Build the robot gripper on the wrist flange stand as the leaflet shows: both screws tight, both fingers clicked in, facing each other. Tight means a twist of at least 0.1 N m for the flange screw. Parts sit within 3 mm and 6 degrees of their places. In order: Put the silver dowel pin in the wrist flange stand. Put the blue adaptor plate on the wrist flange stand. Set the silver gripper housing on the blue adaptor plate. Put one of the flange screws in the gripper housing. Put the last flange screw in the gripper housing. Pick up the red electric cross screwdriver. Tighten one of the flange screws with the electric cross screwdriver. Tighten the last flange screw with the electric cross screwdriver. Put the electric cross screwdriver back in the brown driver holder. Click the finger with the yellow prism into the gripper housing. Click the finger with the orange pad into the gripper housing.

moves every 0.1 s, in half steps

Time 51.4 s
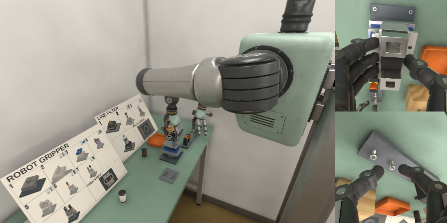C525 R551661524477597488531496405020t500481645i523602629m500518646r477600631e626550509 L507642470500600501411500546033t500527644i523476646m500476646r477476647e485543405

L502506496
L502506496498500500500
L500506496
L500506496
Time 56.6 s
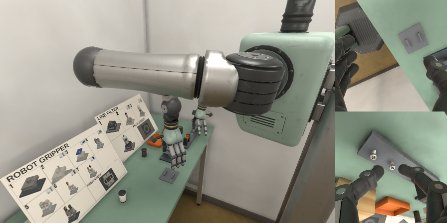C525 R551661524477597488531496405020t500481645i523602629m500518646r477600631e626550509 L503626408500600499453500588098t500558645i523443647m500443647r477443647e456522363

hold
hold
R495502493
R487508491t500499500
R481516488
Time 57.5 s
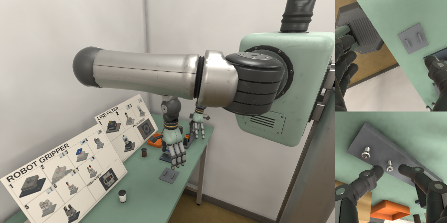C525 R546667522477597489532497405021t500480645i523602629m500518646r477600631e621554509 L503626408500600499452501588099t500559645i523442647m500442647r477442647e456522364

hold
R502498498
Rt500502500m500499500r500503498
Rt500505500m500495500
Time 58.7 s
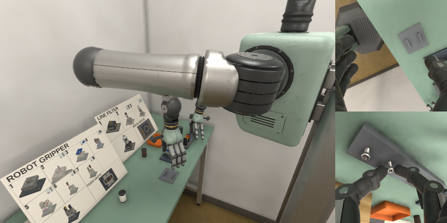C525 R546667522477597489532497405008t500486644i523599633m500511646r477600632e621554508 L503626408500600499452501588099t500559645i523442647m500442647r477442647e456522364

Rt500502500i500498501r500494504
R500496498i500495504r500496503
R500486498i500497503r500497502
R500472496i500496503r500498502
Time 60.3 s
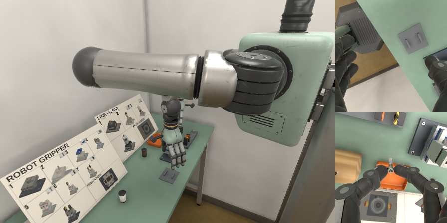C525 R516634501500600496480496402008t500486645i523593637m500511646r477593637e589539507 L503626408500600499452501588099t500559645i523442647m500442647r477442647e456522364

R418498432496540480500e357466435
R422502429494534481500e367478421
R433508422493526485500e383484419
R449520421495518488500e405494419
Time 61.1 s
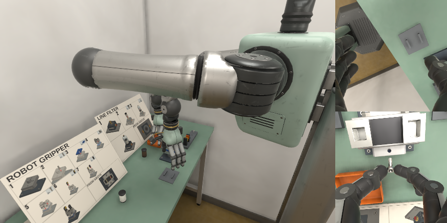C525 R496646478514598489454497412008t500486645i523593637m500511646r477593637e551539480 L503626407500600499452500588099t500559645i523442647m500442647r477442647e456522364

R504514500
R506504499500500500500
hold
hold
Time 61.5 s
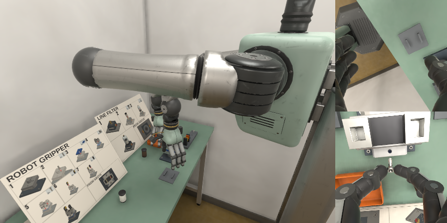C525 R496647478514598489454497412008t500486645i523593637m500511646r477593637e551540480 L503626407500600499452500588099t500559645i523442647m500442647r477442647e456522364

hold
hold
hold
R508498501
hold
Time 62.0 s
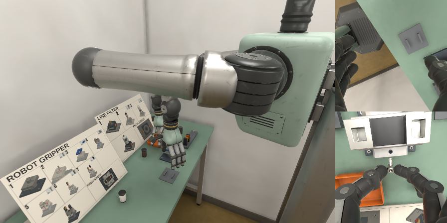C525 R496647478514598489454497411008t500486645i523593637m500511646r477593637e551540480 L503626407500600499452500588099t500559645i523442647m500442647r477442647e456522364

hold
hold
R507502495
R509506491
R511506491502500500500
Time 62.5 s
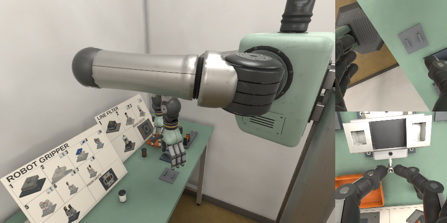C525 R497648477514598489454497411008t500486645i523593637m500511646r477593637e552541481 L503626407500600499452500588099t500559645i523442647m500442647r477442647e456522364

R511506491
R509506495
R506506499
R504506500
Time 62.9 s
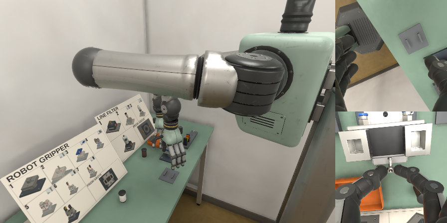C525 R498650477514599490454497411008t500486645i523593637m500511646r477593637e553542481 L503626407500600499452500588099t500559645i523442647m500442647r477442647e456522364

R502504498
R504502496
hold
R506498497
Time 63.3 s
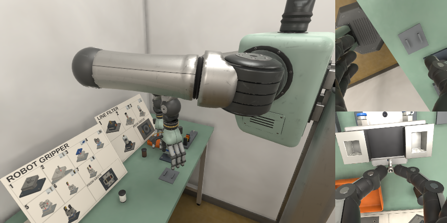C525 R498651476514598490454497411008t500486645i523593637m500511646r477593637e553542481 L503626407500600499452500588099t500559645i523442647m500442647r477442647e456522364

R508496497
R510496497
R510498497
R509498495
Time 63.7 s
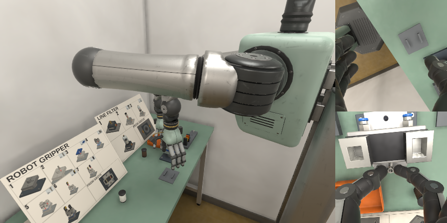C525 R500651476514599490454498411008t500486645i523593637m500511646r477593637e554542482 L503626407500600499452500588099t500559645i523442647m500442647r477442647e456522364

R509498495
R506502497
R504506500
R502510500
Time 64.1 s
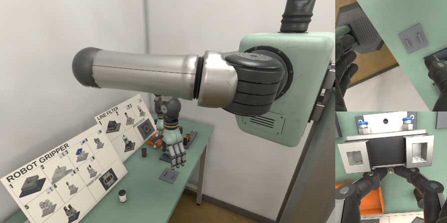C525 R500652475514599490454497411008t500486645i523593637m500511646r477593637e554542483 L503626407500600499452500588099t500559645i523442647m500442647r477442647e456522364

R502512498
hold
hold
hold
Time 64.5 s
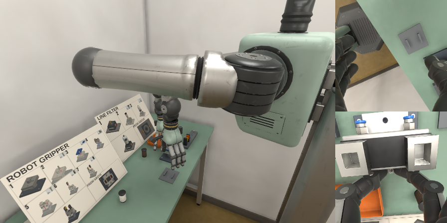C525 R500653475514598490454497411008t500486645i523593637m500511646r477593637e554544482 L503626407500600499452500588099t500559645i523442647m500442647r477442647e456522364

Rm500499500
Rt500501500
Rt500499500m500501500
hold
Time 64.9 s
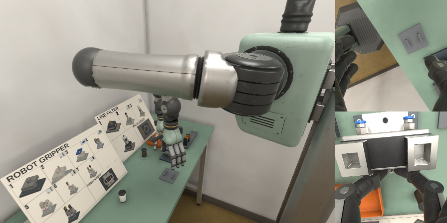C525 R500653475514599490454497411009t500485645i523593637m500512646r477593637e554544482 L503626407500600499452500588099t500559645i523442647m500442647r477442647e456522364

Rt500498500m500501500
Rm500501500
Rt500497500i500503498m500504500r500503498
Rt500497500i500506496r500506495
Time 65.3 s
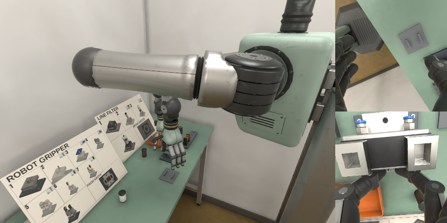C525 R500653475514599490454497411013t500483645i523593636m500514646r477594636e554544482 L503626407500600499452500588099t500559645i523442647m500442647r477442647e456522364

Ri500507494m500503500r500507495
Ri500506495r500506495
R504496500m500501500
R504486500r500502498
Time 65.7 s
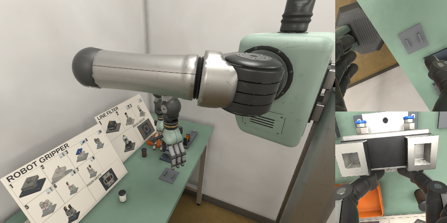C525 R500653475514598490454497411018t500481645i523601630m500517646r477602630e554544482 L503626407500600499452500588099t500559645i523442647m500442647r477442647e456522364

R502470500502500500500i500501499
R500442502502500504500i500501499r500501499
R503420506503498508500r500503497
R520416524505494512500e545442554
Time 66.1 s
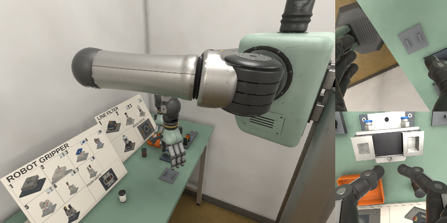C525 R500642476511599492454498411018t500481645i523602629m500517646r477600631e558536488 L503626407500600499452500588099t500559645i523442647m500442647r477442647e456522363

R538432542507490515500t500499500m500501500e565446560
R557460561506484517500e584462564
R572488573506480519500r500502498e596478565
R579500580506480519500
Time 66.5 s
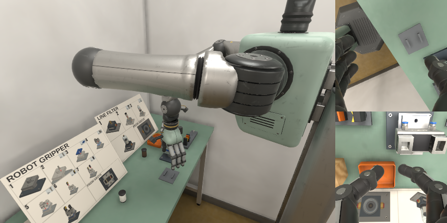C525 R510633488499600497465497406020t500481645i523602629m500518646r477600632e576527502 L503626407500600499452500588099t500559645i523442647m500442647r477442647e456522363

R579502580506478517500
R577508575505476516500r500504496
R578518573503474514500r500504496
R578526569503470512500r500503498
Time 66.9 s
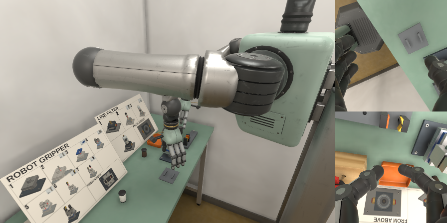C525 R527635506487599499483497402020t500480645i523602629m500518646r477600632e600526512 L503626408500600499452500588099t500559645i523442647m500442647r477442647e456522363

R576534567503468510500e577508511
R574540565501468510500r500503497e566510506
R574542565501466508500e554514503
R576546565499466508500r500501499e552526499
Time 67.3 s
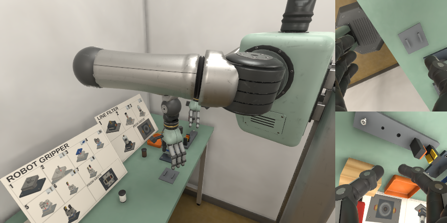C525 R543644521481598495508497400020t500480645i523602629m500518646r477602629e617528513 L503626408500600499452501588099t500559645i523442647m500442647r477442647e456522364

R569544561499468508500e540534498
R558552550499472506500
R543558538499476506500
R520550518502486504500
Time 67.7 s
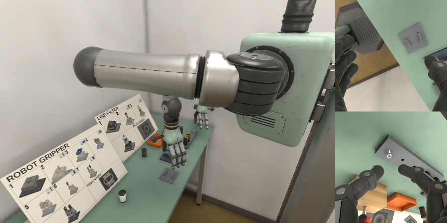C525 R556656533477597489530496405020t500480645i523602629m500518646r477603629e622535513 L504626408500600499452500588099t500559645i523442647m500442647r477442647e456522363

R504532502
R496514496
R498502496500500500500
hold
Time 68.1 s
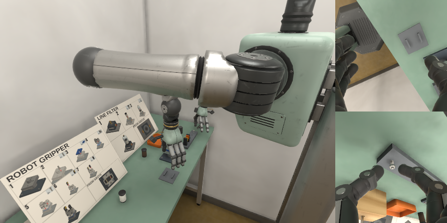C525 R556661533477597489532497405020t500480645i523602629m500518646r477603629e621538512 L503626408500600499452501588099t500559645i523442647m500442647r477442647e456522363

hold
hold
hold
R498498496
R496498496
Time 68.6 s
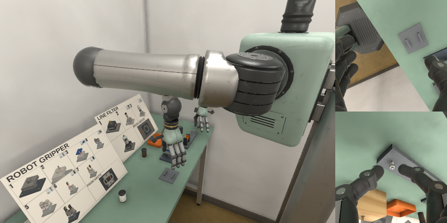C525 R556661533477597489531497405020t500480645i523602629m500518646r477603629e621538512 L503626408500600499452501588099t500559645i523442647m500442647r477442647e456522364

hold
hold
hold
R495502493
R489510491
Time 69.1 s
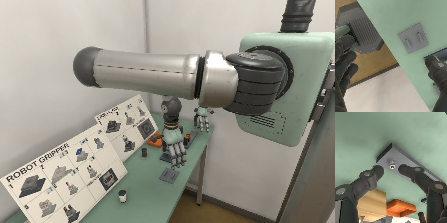C525 R555661533477597489531497405020t500480645i523602629m500518646r477603629e620539512 L504626408500600499452501588099t500559645i523442647m500442647r477442647e456522364

R483518488
R481524486
R487522489
R493514493
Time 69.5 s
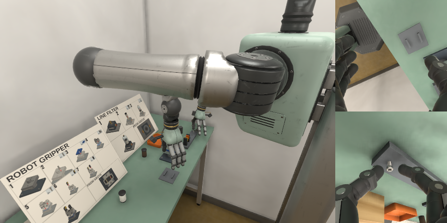C525 R552666531477597489531497405020t500480645i523602629m500518646r477603629e616542512 L503626408500600499452501588099t500559645i523442647m500442647r477442647e456522364

R496504496
hold
hold
Rt500503500m500497500
R500498498t500505500m500496500
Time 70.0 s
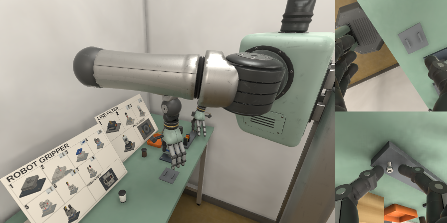C525 R551667531477597489531497405019t500481645i523602629m500517646r477603629e615543512 L504626408500600499452500588099t500559645i523442647m500442647r477442647e456522364

hold
Rt500504500m500496500
Rt500503499i500499501m500496499r500498501
Rt500501500i500501500m500500501r500501500
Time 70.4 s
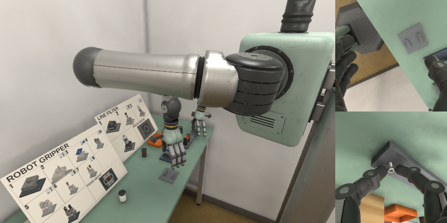C525 R551667531477597489532497405010t500485645i523602629m500513646r477602630e615543512 L503626408500600499452501588099t500559645i523442647m500442647r477442647e456522364

Rm500499500r500501500
Rt500502499i500497503m500497499r500498502
Rt500503499m500496498r500494505
Ri500496503r500496504
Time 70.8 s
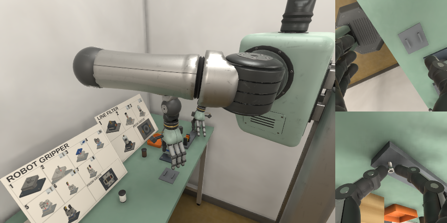C525 R551667531477597489532497405008t500486644i523601631m500512646r477598633e615543512 L503626408500600499452501588099t500559645i523442647m500442647r477442647e456522364

Rm500497499
Ri500498502r500502498
Ri500496503
R500492498r500501499
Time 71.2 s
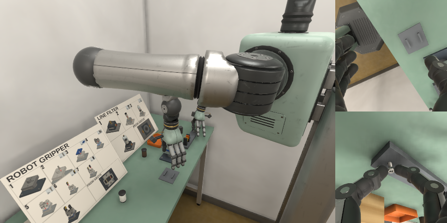C525 R551667531477597489531497405008t500487644i523597634m500512646r477594636e615543512 L503626408500600499452501588099t500559645i523442647m500442647r477442647e456522364

R502480498i500498502
R502464498i500498502
R500450496
R497436490500502502500i500502499
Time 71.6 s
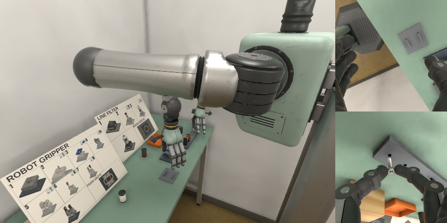C525 R551660531477597489531497405008t500487644i523594637m500512646r477593637e618539512 L503626408500600499452501588099t500559645i523442647m500442647r477442647e456522364

R494422475498508504500e532458505
R486430451497516510500
R477458424497526514500
R471482405496534518500
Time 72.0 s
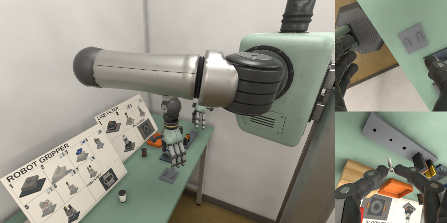C525 R549648524470595490523497403008t500487644i523595636m500512646r477593637e629533513 L503626408500600499452501588099t500559645i523442647m500442647r477442647e456522364

R467490399496536520500
R467492399498536520500e521520494
R465492400500536520500e504522496
R465494396502536520500e490526499
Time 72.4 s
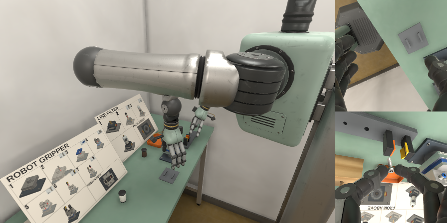C525 R540646499454589501492497400008t500487644i523595636m500512646r477593637e634537511 L504626408500600499452501588099t500559645i523442647m500442647r477442647e456522363

R467494399502534520500
R463494400504534518500
R455500403504532518500
R448506413506526517500
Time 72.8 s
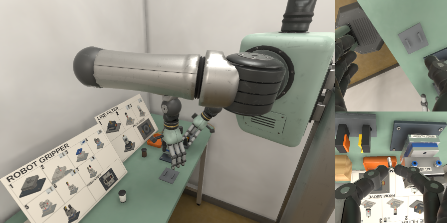C525 R532645478444581516468497405008t500487644i523595636m500512646r477593637e626547510 L504626408500600499452500588099t500559645i523442647m500442647r477442647e456522364

R445512427507520515500e417562484
R451510445505514512500e425546483
R467508467503508506500
R484504482502504504500
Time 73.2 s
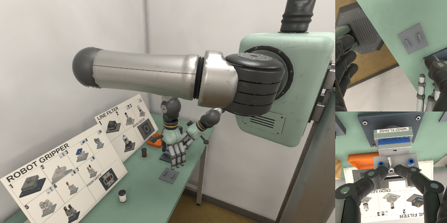C525 R521647466440576526457497410008t500487644i523595636m500512646r477593637e611558507 L503626408500600499452500588099t500559645i523442647m500442647r477442647e456522364

R495500493
hold
hold
hold
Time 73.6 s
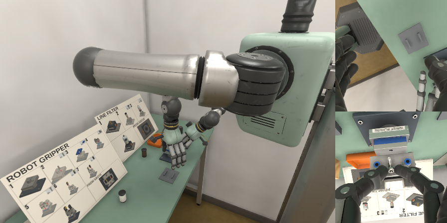C525 R520648466440575526457497410008t500487644i523595636m500512646r477593637e610559506 L503626408500600499452500588099t500559645i523442647m500442647r477442647e456522364

hold
hold
hold
R502500498
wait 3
R500500498
R500504498498498502500
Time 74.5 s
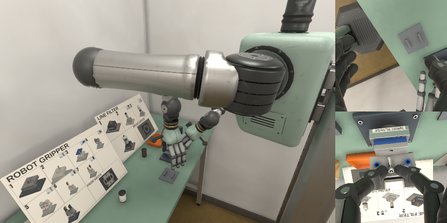C525 R520648466440575526457497410008t500487644i523595636m500512646r477593637e610559506 L503626408500600499452500588099t500559645i523442647m500442647r477442647e456522363

R500508498494496503500
R498510500491496505500
R498508498493496505500
R500506498496498504500
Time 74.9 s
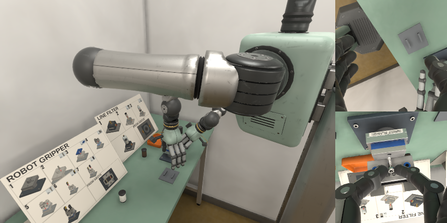C525 R519650466437575521459491409008t500487644i523595636m500512646r477593637e611559506 L503626408500600499452500588099t500559645i523442647m500442647r477442647e456522363

R500506498
R500506498
R502506498
R502504498
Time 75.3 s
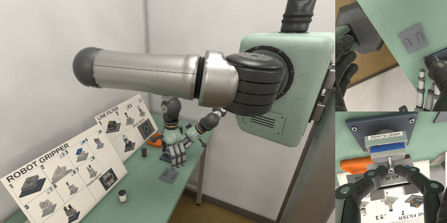C525 R519652466436575520460490409008t500487644i523595636m500512646r477593637e611560506 L503626408500600499452500588099t500559645i523442647m500442647r477442647e456522364

hold
R500500498
hold
hold
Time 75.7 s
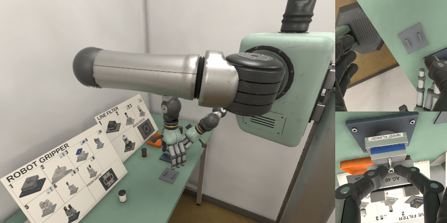C525 R519652466436575520460490409008t500487644i523595636m500512646r477593637e611560506 L503626408500600499452500588099t500559645i523442647m500442647r477442647e456522364

R498500500
hold
R498502500
R498504500
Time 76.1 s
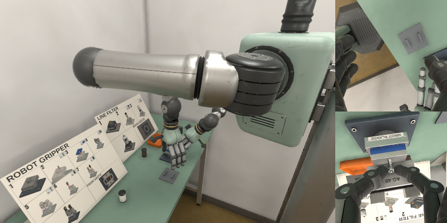C525 R519653466436575520460490409008t500487644i523595636m500512646r477593637e611560506 L503626408500600499452500588099t500559645i523442647m500442647r477442647e456522364

R498506500
R498508500
hold
hold
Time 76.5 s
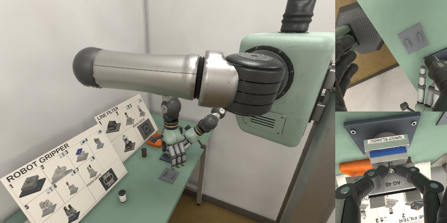C525 R518654466436575520460490409007t500487644i523595636m500512646r477593637e610561505 L503626408500600499452500588099t500559645i523442647m500442647r477442647e456522364

hold
Rt500501500i500501499m500499500r500502499
Rt500499500i500501500m500500501r500501500
Rm500501500
Rt500499500i500501499
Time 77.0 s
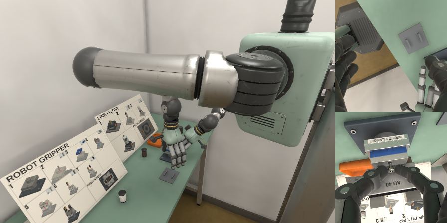C525 R518654466436575520460490409009t500486644i523594636m500512647r477594637e610561505 L503626408500600499452500588099t500559645i523442647m500442647r477442647e456522364

Rt500499500i500500501m500501499
Rt500498500i500503498m500502500r500504497
Rt500498500i500505496m500502500r500506495
Rt500498500i500506495r500508494
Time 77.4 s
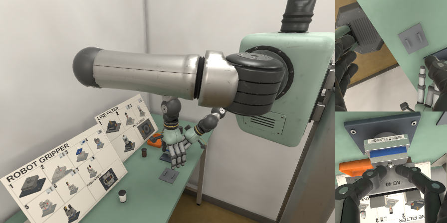C525 R518654466436575520460490409011t500485645i523597634m500514646r477595635e610561505 L503626408500600499452500588099t500559645i523442647m500442647r477442647e456522364

Rm500502500r500504496
Ri500503497r500504496
Ri500502498r500504497
Ri500502498
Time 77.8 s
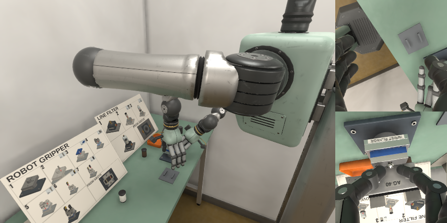C525 R518654466436575520460490409014t500483645i523600632m500515646r477602630e610561505 L503626408500600499452500588099t500559645i523442647m500442647r477442647e456522364

Ri500504497
R506496497
R515490491i500502498
R523476488498498500500t500496500m500503500
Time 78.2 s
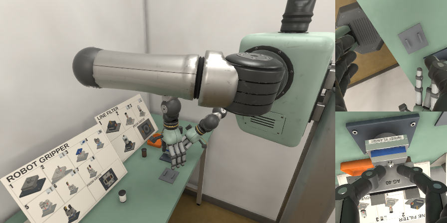C525 R520653465436575519460490409015t500483645i523603629m500516646r477602629e611561506 L503626408500600499452501588099t500559645i523442647m500442647r477442647e456522364

R532456485498498498500
R529446493499494494500t500496500m500504500e520456518
R522450506497484484500t500494500m500506500e508436523
R514452519496480478500e502430522
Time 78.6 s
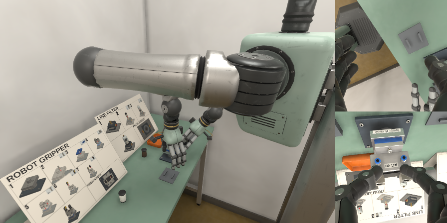C525 R525642465441580513467491406026t500478645i523603629m500521646r477602629e616551509 L504626408500600499452500588099t500559645i523442647m500442647r477442647e456522363

R515450530497476472500e492426519
R517440538497468464500t500495500m500504500
R516438548502462460500
R511444553503460462500t500494500m500506500
